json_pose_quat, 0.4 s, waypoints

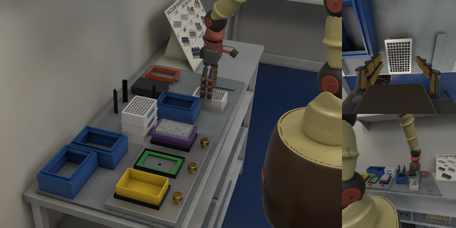R 391 -356 939, 0 0 -100, -25 -97 0, 102. Base. Camera 443 1133 1752, 5 -84 -53, -100 -8 3
{"arm": {"position": [0.391, -0.356, 0.939], "rotation": [0.000, -0.992, 0.128, 0.002], "gripper": 0.102}, "base": [0.000, 0.000, 0.000]}

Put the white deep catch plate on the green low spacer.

{"arm": {"position": [0.387, -0.357, 0.917], "rotation": [-0.002, -0.992, 0.124, 0.000]}}
